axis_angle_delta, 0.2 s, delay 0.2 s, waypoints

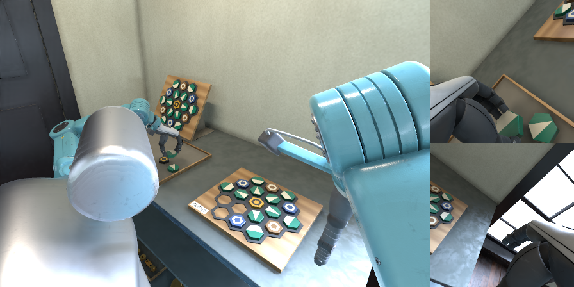R 482 -297 296, 0 0 -100, 100 0 0, 96, tips 15 -12 123, 21 106 124, 4 106 125. L 523 406 76, 0 0 -100, -100 -6 0, 39, tips 15 -20 124, 21 -73 125, 4 -74 125. Base. Camera 199 -374 550, 51 73 -46, 83 -56 3

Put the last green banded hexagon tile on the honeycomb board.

left position: 0.1 -10.5 0.1; rotation: -0.08 0.01 -1.00 5.5; gripper: 2.5; thumb: 0.1 -1.4 -0.3; index: -0.1 0.8 -0.2; middle: 0.0 0.5 -0.1
base: 0.0 0.0 0.0
